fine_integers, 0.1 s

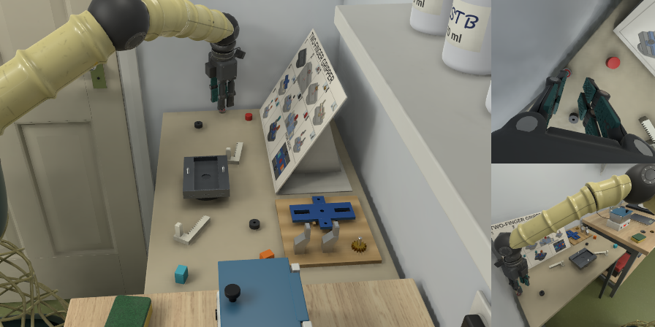R 760 353 11, -2 14 -99, 33 -93 -14, 31. Camera 578 -1078 774, 14 81 -57, 98 -18 0
75977,35289,1079,-29606,-5018,-67,3100

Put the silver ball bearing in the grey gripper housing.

75849,34828,851,-29287,-7403,-88,3100
